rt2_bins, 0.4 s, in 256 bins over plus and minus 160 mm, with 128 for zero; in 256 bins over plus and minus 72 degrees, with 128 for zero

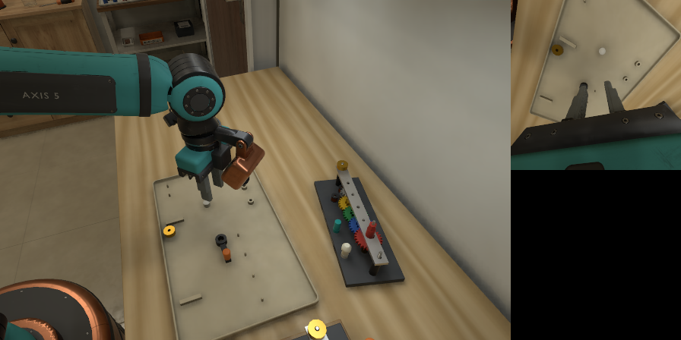R 651 99 912, 0 0 -100, 61 79 0, 32. Camera 674 -363 1381, 10 72 -69, 98 -18 -4

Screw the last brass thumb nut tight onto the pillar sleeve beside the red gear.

0 96 125 120 128 128 157 182
